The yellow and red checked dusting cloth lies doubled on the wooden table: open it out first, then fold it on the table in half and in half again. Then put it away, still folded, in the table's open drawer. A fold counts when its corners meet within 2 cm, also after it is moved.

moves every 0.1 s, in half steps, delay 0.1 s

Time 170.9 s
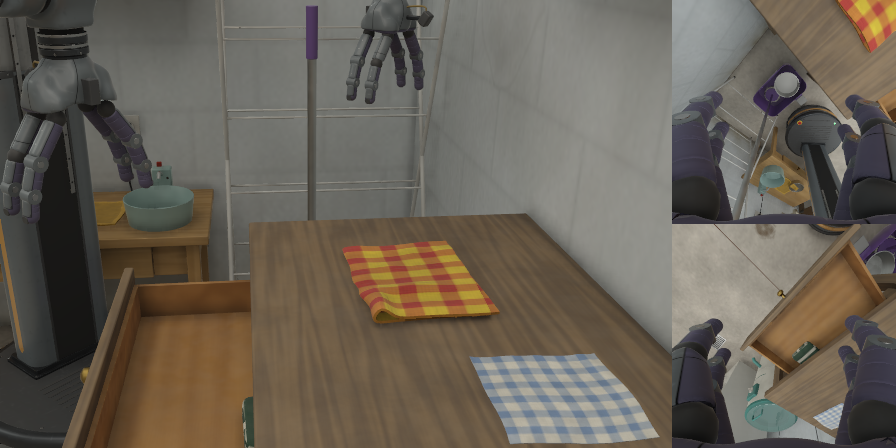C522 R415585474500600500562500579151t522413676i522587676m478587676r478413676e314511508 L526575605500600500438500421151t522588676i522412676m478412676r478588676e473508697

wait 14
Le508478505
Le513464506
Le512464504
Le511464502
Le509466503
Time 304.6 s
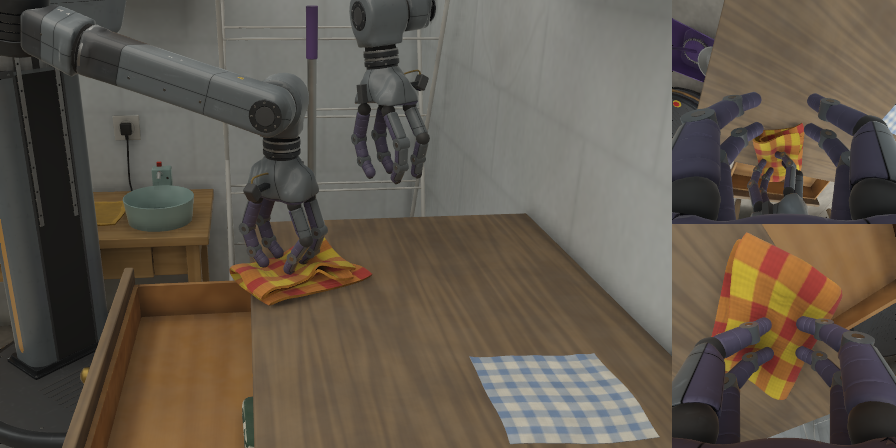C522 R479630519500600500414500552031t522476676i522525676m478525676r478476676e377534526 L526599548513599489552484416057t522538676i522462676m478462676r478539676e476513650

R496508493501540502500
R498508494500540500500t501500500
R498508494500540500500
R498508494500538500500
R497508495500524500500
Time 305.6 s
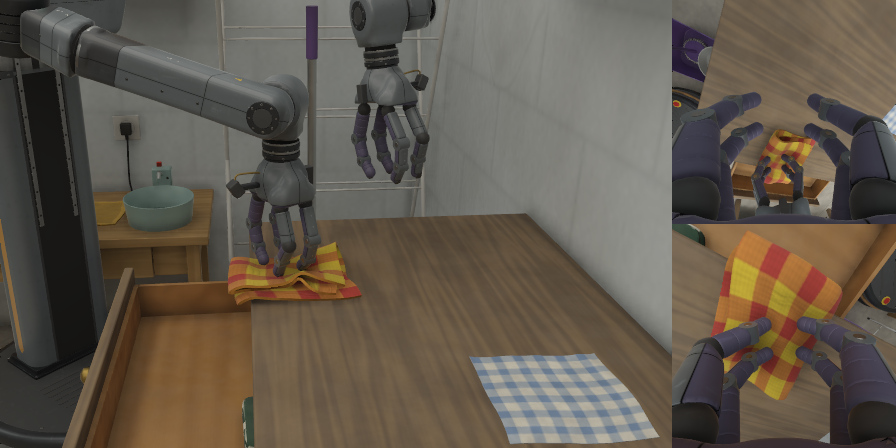C522 R479630517500600500444500583031t522476675i522526675m478525676r478475676e377534526 L526599548513599489552484416057t522538676i522462676m478462676r478539676e476513650

R497486499t500483501i500517501m500514501r500481501
R496464498500500500500t500474500i500527500m500524500r500472500
R492450495501496494500t500477500i500527499r500473499
R482450495501488487500t500493500i500509499m500510499r500491499
R470466493501482483500t500503501i500497500m500501500r500503500
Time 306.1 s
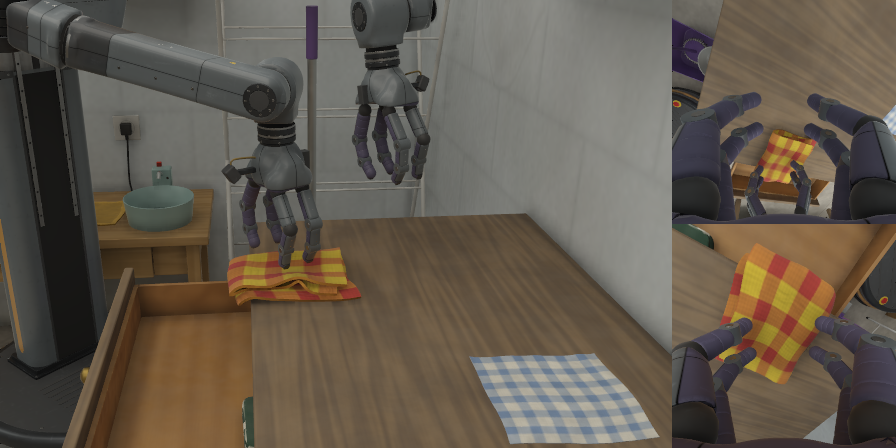C522 R477622517503600500442502581083t522449675i522552676m478547676r478448676e374531522 L526600547513599489552484416057t522538676i522462676m478462676r478539676e476513650

R463482491500476478500m500498500r500508500
R462492489501474476500t500503500i500495500
R463494491500474474500
R464496492498476475500
R464498492498476475500
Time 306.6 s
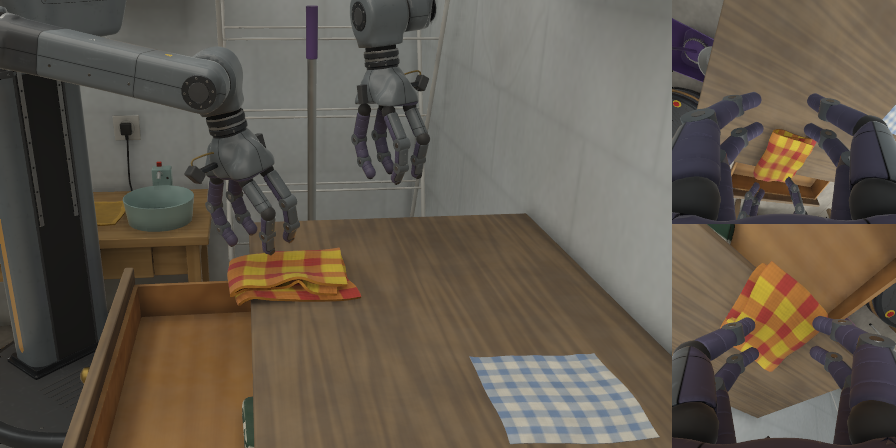C522 R468618515525597502427517566072t522455676i522546676m478546676r478454676e351530509 L526600547513599489552484416057t522538676i522462676m478462676r478539676e476513650

R466498491495476474500
R467498490494476473500
R470500491494476473500
R473502491493476474500
R478504495491478475500
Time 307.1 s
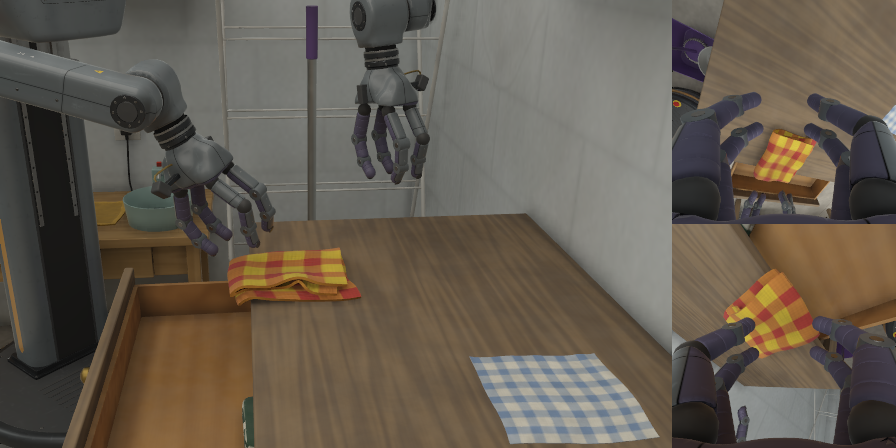C522 R460617512547588505421540546072t522455676i522546676m478546676r478454676e328532504 L526600547513599489552484416057t522538676i522462676m478462676r478539676e476513650

R481506493490478473500
R482508495489480472500
R483512496489480472500
R485516495487480473500
R487518494487482473500
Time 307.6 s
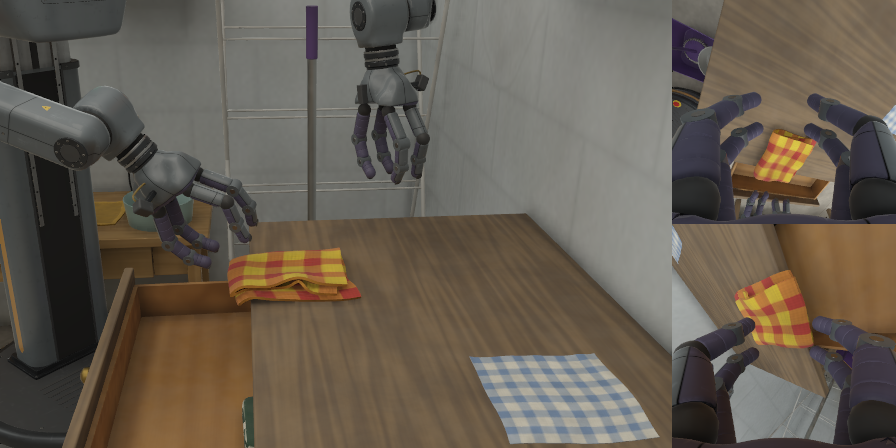C522 R456619511565576508426561527072t522455676i522546676m478546676r478454676e313534505 L526600547513599489552484416057t522538676i522462676m478462676r478539676e476513650

R488518496487486473500
R490520499486488475500
R492518498489488479500
R493520497488490482500e471550533
R493522497488492482500e474558541
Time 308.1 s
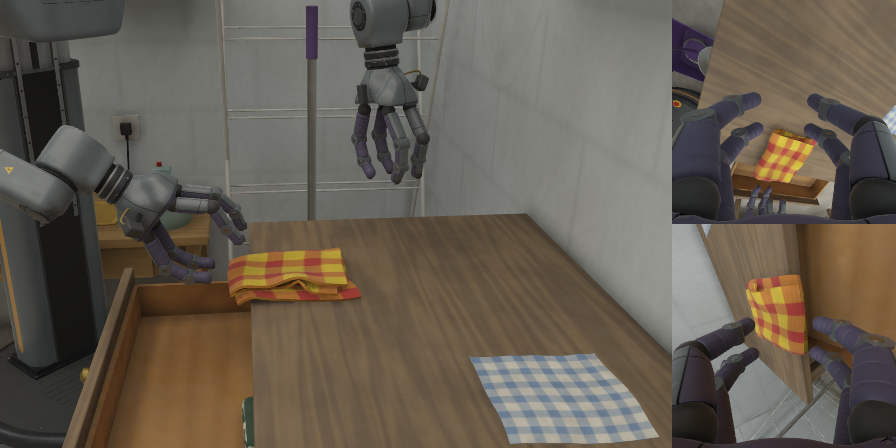C522 R453623510580559510440580507072t522455676i522546676m478546676r478454676e303543510 L526600547513599489552484416057t522538676i522462676m478462676r478539676e476513650

R494526499488492482500e474570552
R494542499488494482500e482584564
R500552500490496485500
R508548502495498492500
R517534504
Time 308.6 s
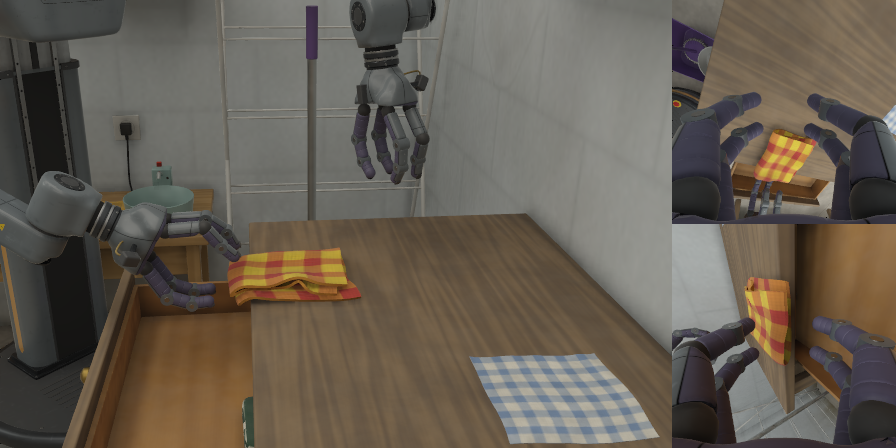C522 R453633509587548510452588495072t522455676i522546676m478546676r478454676e299561524 L526600547513599489552484416057t522538676i522462676m478462676r478539676e476513650

R512518504499500498500
hold
R500500500
hold
R499500503
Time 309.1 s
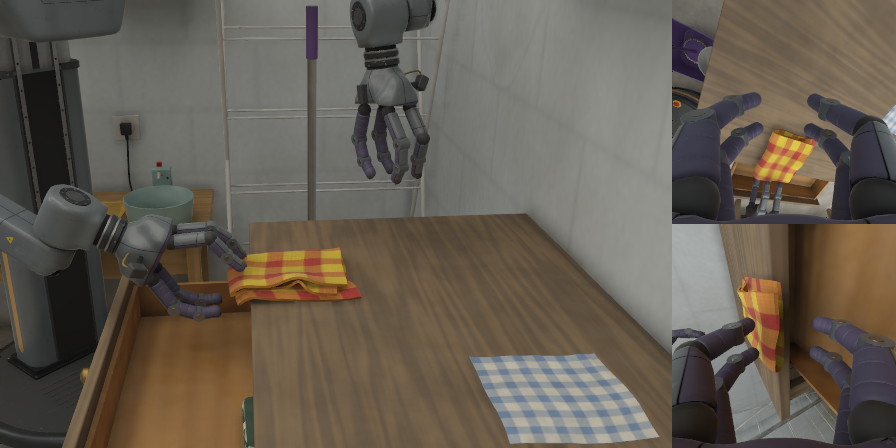C522 R455637509588547510453588495072t522455676i522546676m478546676r478454676e301567528 L526600547513599489552484416057t522538676i522462676m478462676r478539676e476513650

R498506508
R496514512
R497518509
R498520504
hold
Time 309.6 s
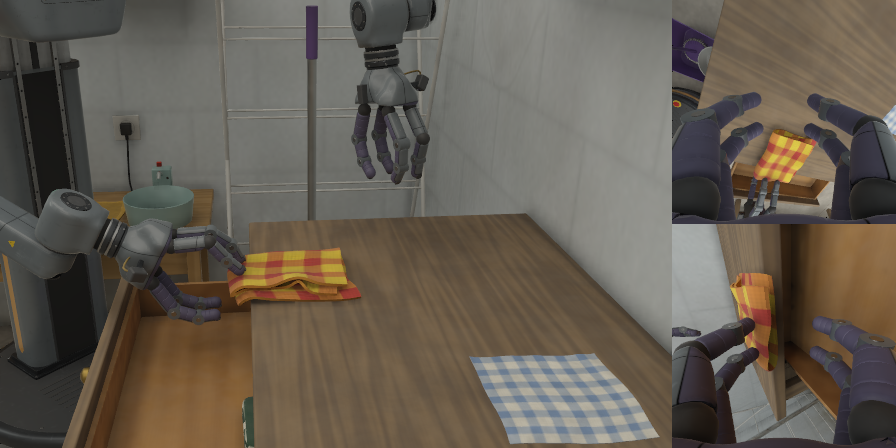C522 R454640511588547510453588495072t522455676i522546676m478546676r478454676e301568530 L526600547513599489552484416057t522538676i522462676m478462676r478539676e476513650

R502502499
R501500494
R502500492
R501500490
R501500490
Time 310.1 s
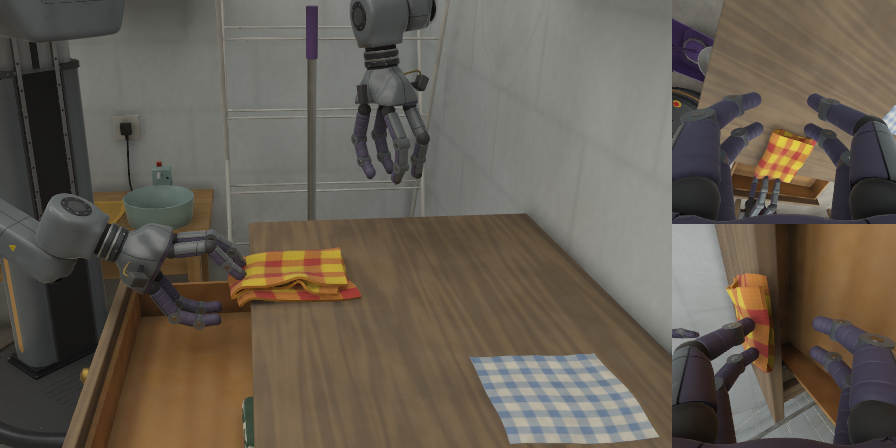C522 R454641510588547510453588495072t522455676i522546676m478546676r478454676e302569531 L526600547513599489552484416057t522538676i522462676m478462676r478539676e476513650

R501500490
R501500490
hold
hold
R502500499t500501500i500499500m500499500r500501500
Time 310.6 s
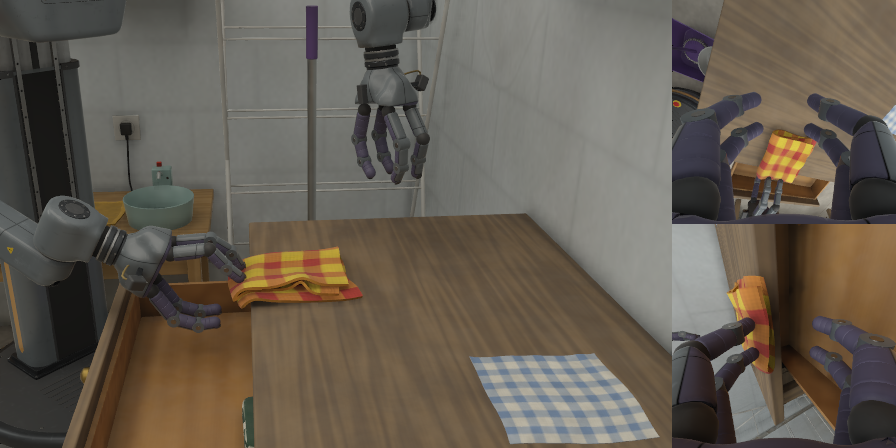C522 R455641508588547510453588495072t522455676i522546676m478546676r478454676e303570531 L526600547513599489552484416057t522538676i522462676m478462676r478539676e476513650

R509490499t500505500i500495500m500495500r500505500
R513480499
R516478499t500505500i500495500m500495500r500505500
R517482501t500505500i500495500m500495500r500505500
R517484504t500505500i500495500m500495500r500505500
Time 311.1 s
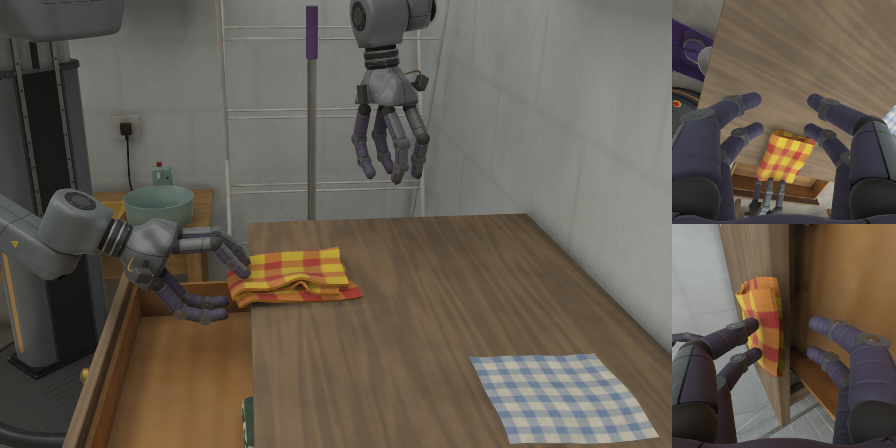C522 R458638508588547510453588495061t522460676i522541676m478541676r478459676e304568529 L526600547513599489552484416057t522538676i522462676m478462676r478539676e476513650

R517482501t500505500i500495500m500495500r500505500
R516486502t500505500i500495500m500495500r500505500
R517486501t500505500i500495500m500495500r500505500
R517488504t500505500i500495500m500494500r500505500
R517486504t500505500i500495500m500494500r500505500
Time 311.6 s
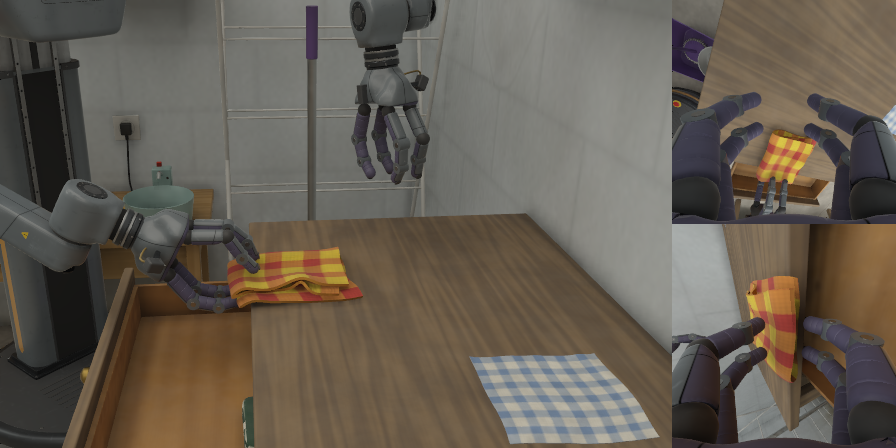C522 R462634508588547510453588495046t522468676i522533676m478533676r478467676e307566526 L526600547513599489552484416057t522538676i522462676m478462676r478539676e476513650

R508488502t500505500i500495500m500494500r500505500
R500488500t500505500i500495500m500494500r500505500
R496496500t500505500i500495500m500494500r500505500
R496502500t500505500i500495500m500494500r500505500
R497506499t500505500i500495500m500494500r500505500
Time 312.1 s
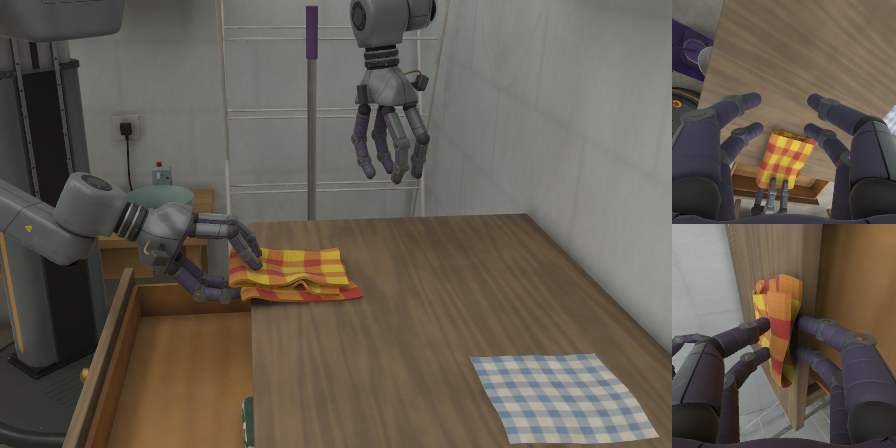C522 R463631508588547510453588495032t522476676i522527676m478525676r478473676e308564524 L526600547513599489552484416057t522538676i522462676m478462676r478539676e476513650

R497506499t500506500i500495500m500494500r500506500
R497506499t500506500i500494500m500493500r500506500
R497504499t500506499i500494499m500493499r500507499
R497504499t500507500i500494500m500491499r500508499
R496504500t500507499i500493499m500496498r500508499
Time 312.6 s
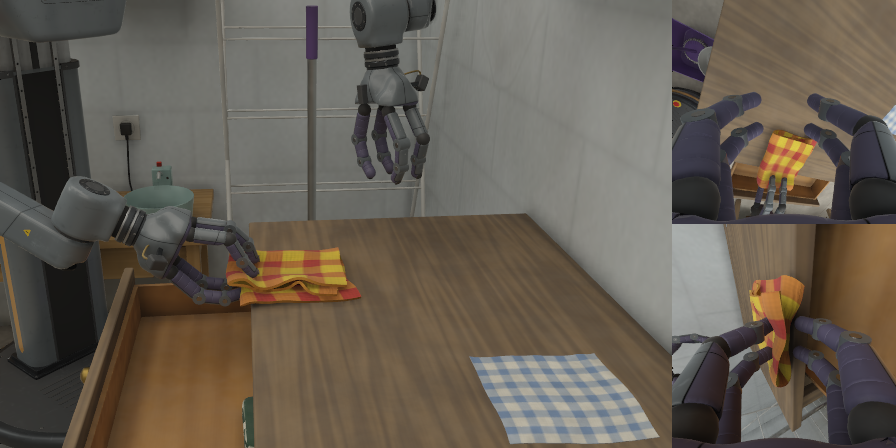C522 R463633508588547510453588495022t522482676i522523677m478522678r478477677e308565525 L526600547513599489552484416057t522538676i522462676m478462676r478539676e476513650

R497506502t500507499i500493499r500503499
R498506501t500501499i500491499
R497506499
R497506499i500492499m500496499
Ri500491498m500497499r500503499
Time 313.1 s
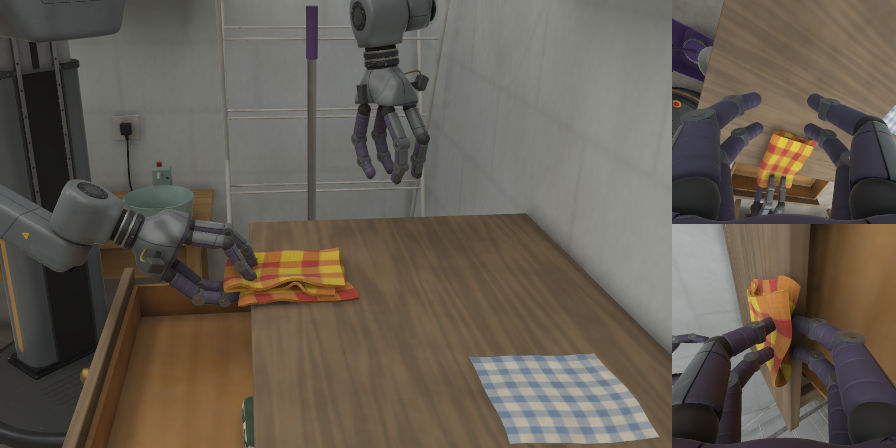C522 R462634508588547510453588495016t522483677i522518677m478522677r478477677e307566526 L526600547513599489552484416057t522538676i522462676m478462676r478539676e476513650

Ri500491498
Ri500491499
hold
Rt500509497i500487495m500487496r500513496
Rt500522490i500470483m500469486r500531486
Rt500534482i500455469m500454473r500546474
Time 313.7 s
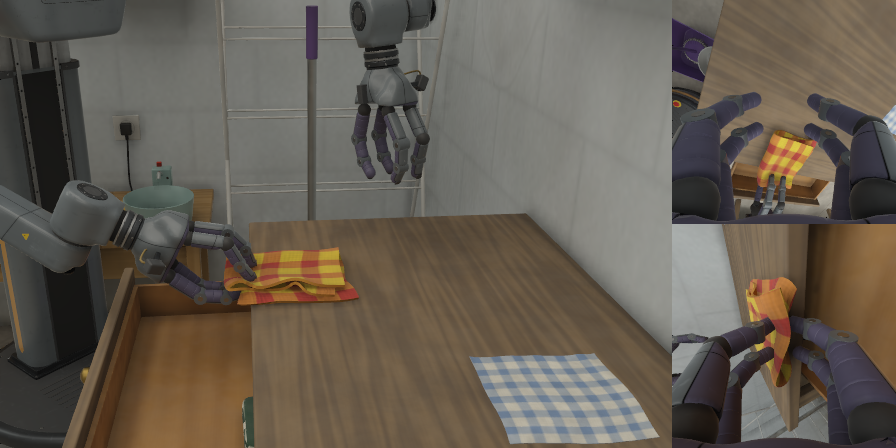C522 R462635508588547510453588495011t522482677i522513678m478521677r478478677e307567526 L526600547513599489552484416057t522538676i522462676m478462676r478539676e476513650

Rt500536479i500452465m500456472r500545472
Ri500453466m500460474r500543473
Rr500542474
R498492501499500503500t500534481
R497476499500500507500
R500456500500500512500
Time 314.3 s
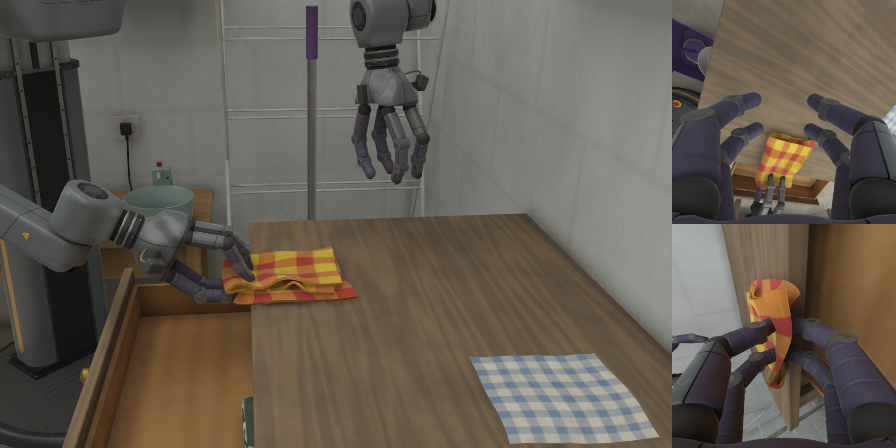C522 R462634508588547510453588495006t523486675i522511676m478512673r478486674e307565525 L526600547513599489552484416057t522538676i522462676m478462676r478539676e476513650

R500442500498500516500e507416434
R506434501498498518500i500453467e514416441
R514434503500498519500e526426452
R522436500499500520500e532442465
R533434503498498523500e543454475
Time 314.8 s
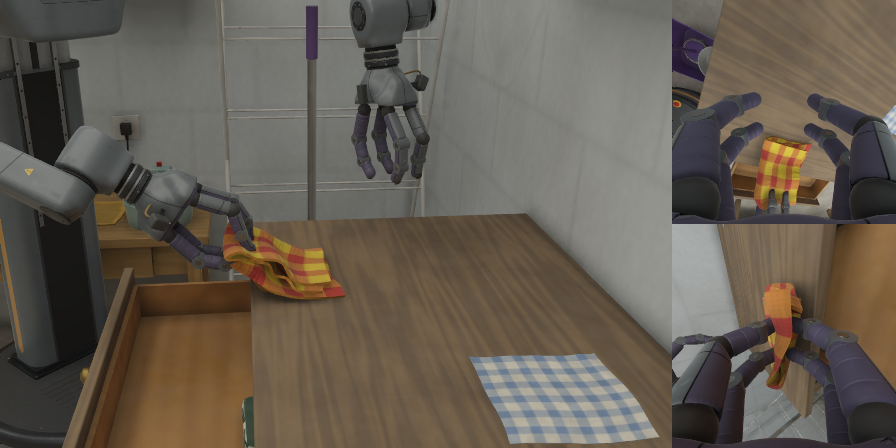C522 R463619509580559509442581493005t523486675i522511676m478512673r478486674e310545510 L526600547513599489552484416057t522538676i522462676m478462676r478539676e476513650

R543430503499498524500
R551426505498500527500
R554430506498500530500
R558430505496500531500
R562434508495500529500m500459474
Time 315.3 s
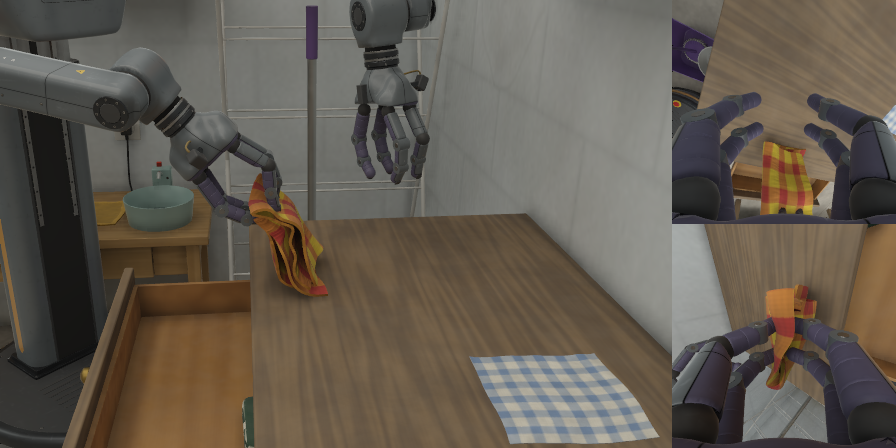C522 R474601509565576508425565492005t523487675i522511677m478512673r478487674e327535505 L526600547513599489552484416057t522538676i522462676m478462676r478539676e476512650

R566440510497500528500i500452466
R569448510498500530500
R573456510495500529500
R578464509496500527500
R573474510496500524500
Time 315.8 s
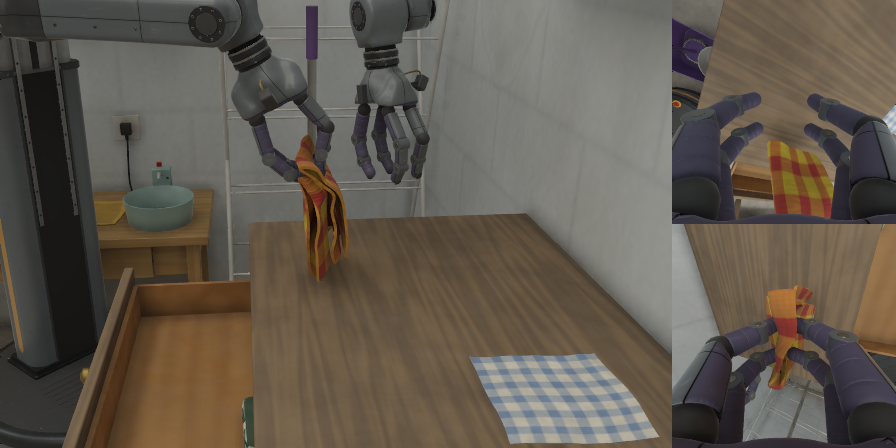C522 R492586511542591506410542490005t523488675i522512677m478513674r478487673e358525510 L526600547513599489552484416057t522538676i522462676m478462676r478539676e476512650

R565482508496502519500
R556486506495502515500
R547490506498500511500i500451465m500458472
R531496504497500507500
hold
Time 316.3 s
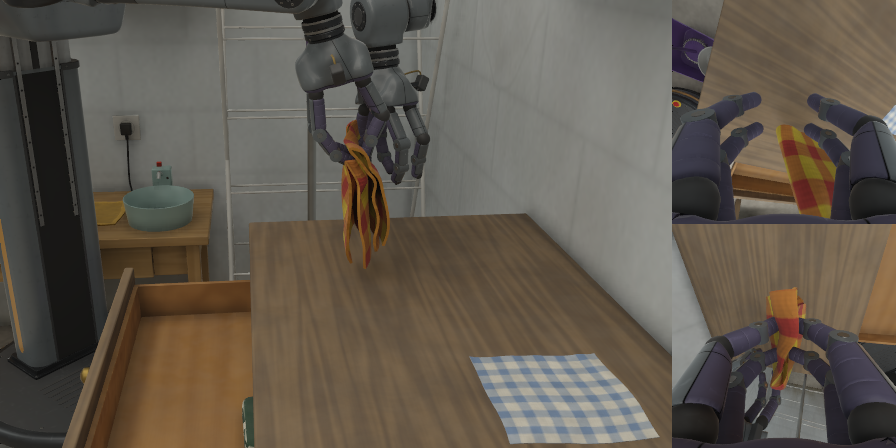C522 R509581513525597504404526489005t523488674i522512677m478513674r478488673e388515531 L526600547513599489552484416057t522538676i522462676m478462676r478539676e476512650

hold
hold
hold
R501500502
hold
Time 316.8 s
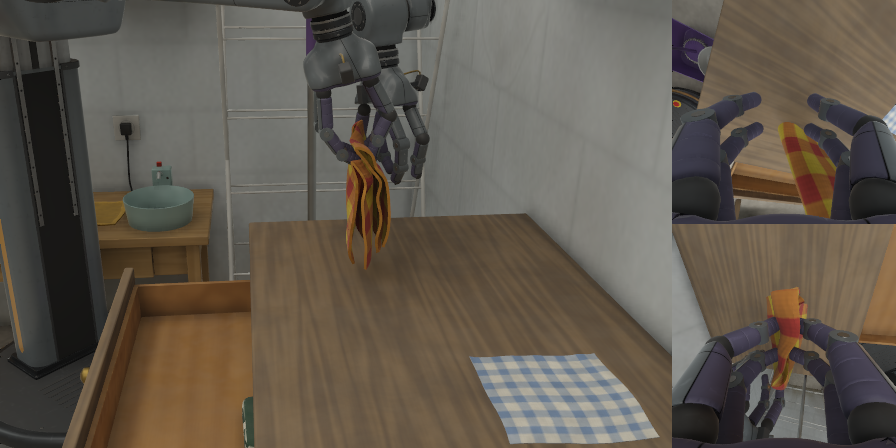C522 R510582513525597503404525489005t523488674i522512677m478513674r478488673e390514534 L526600547513599489552484416057t522538676i522462676m478462676r478539676e476512650

hold
hold
hold
R498498501499500503500
hold
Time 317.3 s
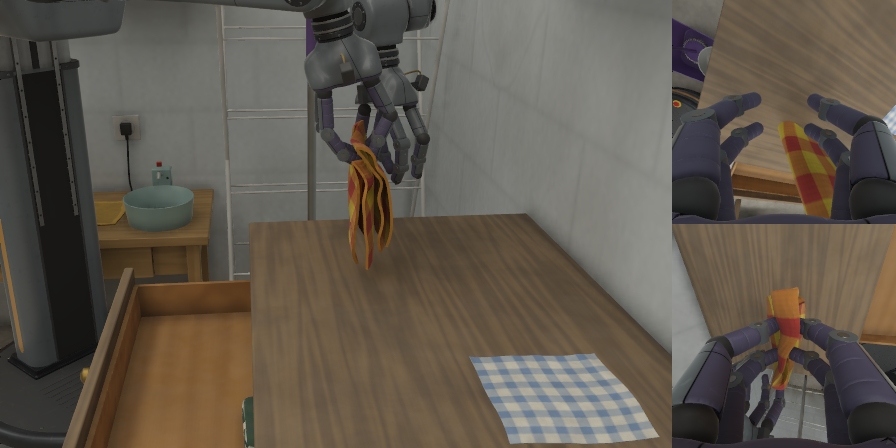C522 R510582513525597503404525489005t523488674i522512677m478513674r478488673e390515534 L526600547513599489552484416057t522538676i522462676m478462676r478539676e476512650

hold
R499500498
hold
hold
hold
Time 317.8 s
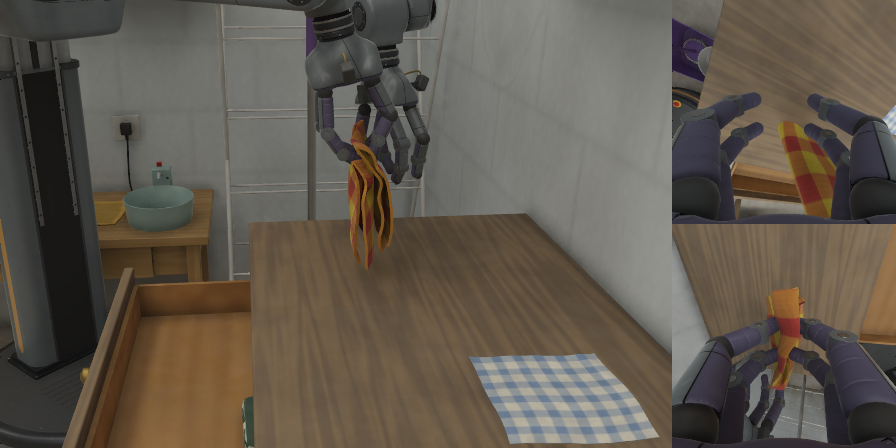C522 R510582513524597503404524489005t523488674i522512677m478513674r478488673e391514534 L526600547513599489552484416057t522538676i522462676m478462676r478539676e476512650

hold
hold
hold
hold
hold
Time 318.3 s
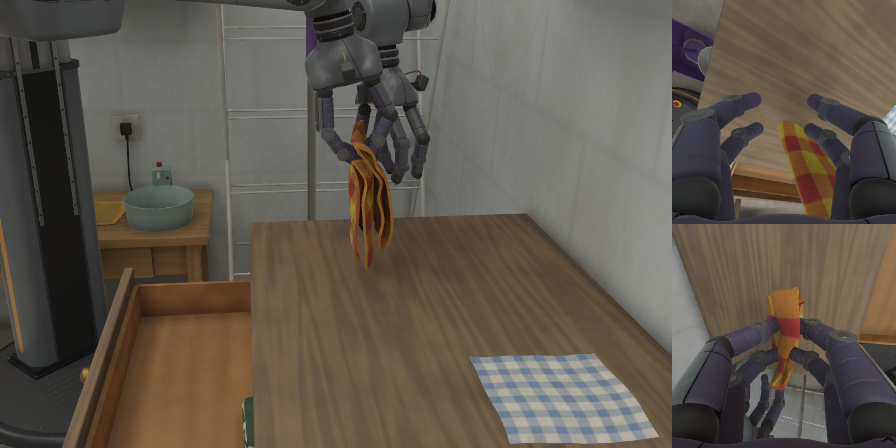C522 R510582514524597503404524489005t523488674i522512677m478513674r478488673e391514534 L526600547513599489552484416057t522538676i522462676m478462676r478539676e476512650

hold
hold
hold
hold
hold
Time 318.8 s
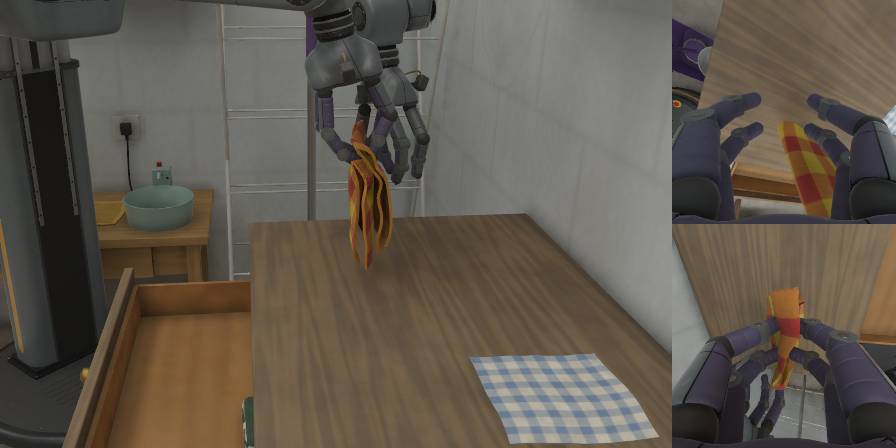C522 R510582514524597503404524489005t523488674i522512677m478513674r478488673e391514534 L526600547513599489552484416057t522538676i522462676m478462676r478539676e476512650

hold
hold
hold
hold
hold
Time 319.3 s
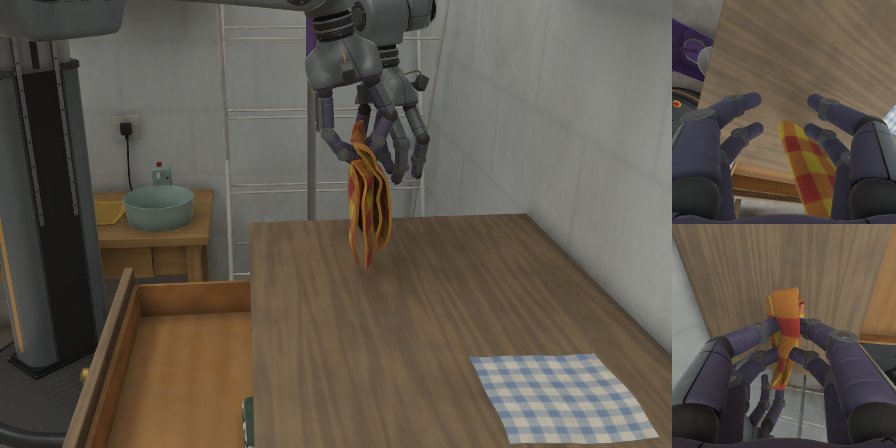C522 R510582513524597503404524489005t523488674i522512677m478513674r478488673e391514534 L526600547513599489552484416057t522538676i522462676m478462676r478539676e476512650

hold
hold
hold
hold
hold
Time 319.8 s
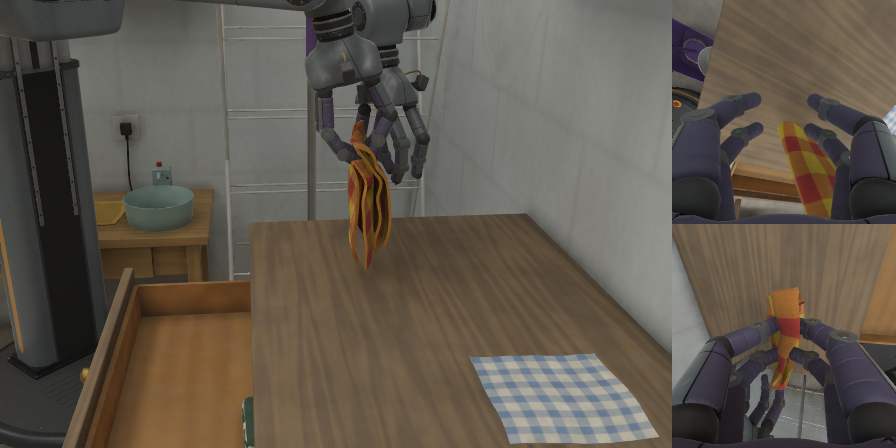C522 R510582513524597503404524489005t523488674i522512677m478513674r478488673e391514534 L526600547513599489552484416057t522538676i522462676m478462676r478539676e476512650

hold
hold
hold
hold
hold
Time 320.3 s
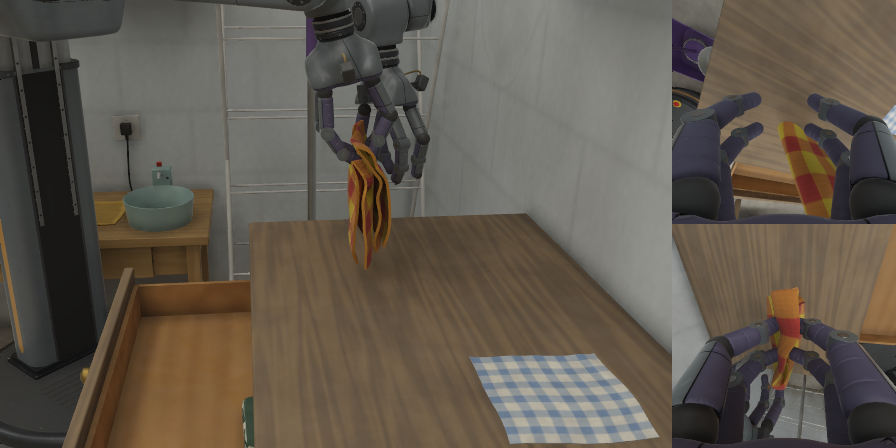C522 R510582513524597503404524489005t523488674i522512677m478513674r478488673e391514534 L526600547513599489552484416057t522538676i522462676m478462676r478539676e476512650

hold
R488500500505516504500
R478500500507532507500
R476498499507536510500
R476498499507536510500
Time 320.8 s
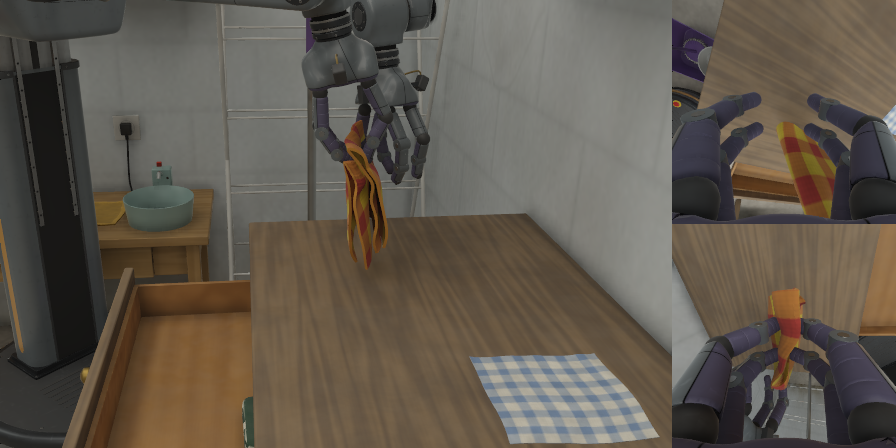C522 R508582513522598503402522501005t522488674i522512677m478513674r478488673e389514533 L526600547513599489552484416057t522538676i522462676m478462676r478539676e476512650

R476498499505538508500
R474500500505538508500
R475498502507538507500
R474498500507538507500
R474498500505538508500
